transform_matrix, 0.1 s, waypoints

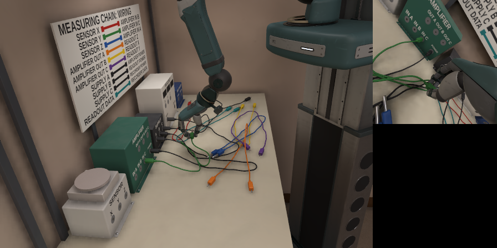R 358 -217 73, -6 -12 -99, 89 -45 0, 9, tips 13 34 124, 23 57 125, 7 58 126. Base. Camera 653 652 567, -28 -86 -44, -93 35 -9
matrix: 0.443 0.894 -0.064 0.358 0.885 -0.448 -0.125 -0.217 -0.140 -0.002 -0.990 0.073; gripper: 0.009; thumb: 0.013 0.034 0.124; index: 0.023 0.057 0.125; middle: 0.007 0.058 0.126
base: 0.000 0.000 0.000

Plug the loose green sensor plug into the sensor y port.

matrix: 0.353 0.931 -0.089 0.375 0.922 -0.363 -0.136 -0.202 -0.159 -0.034 -0.987 0.093; gripper: 0.000; thumb: 0.015 0.050 0.119; index: 0.022 0.051 0.123; middle: 0.006 0.050 0.123
base: 0.001 0.000 0.001
